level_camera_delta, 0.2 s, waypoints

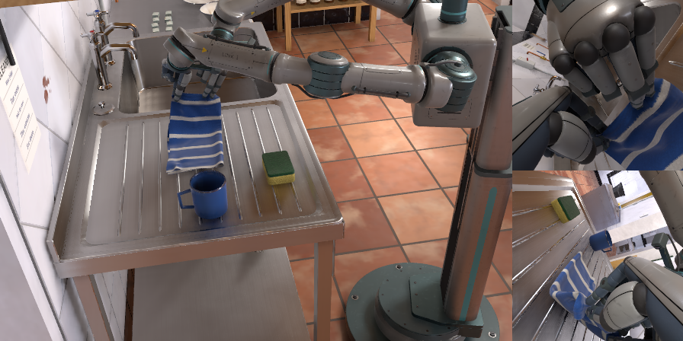R -165 718 1352, -45 88 -18, 13 -14 -98, 0, tips 13 40 123, 24 49 119, 5 51 125, -8 28 64, -17 31 56. L -250 717 1352, -32 95 3, 5 4 -100, 0, tips 14 -38 123, 24 -50 120, 7 -52 125, -8 -28 64, -17 -31 57. Camera 1720, -3 59 81, 100 5 0

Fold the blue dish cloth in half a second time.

R500491493502501500500t504520491i498495498m500488494r500500499l501500501 L499491493500501500500t506464479i495514493m497521488r500500499l500500501
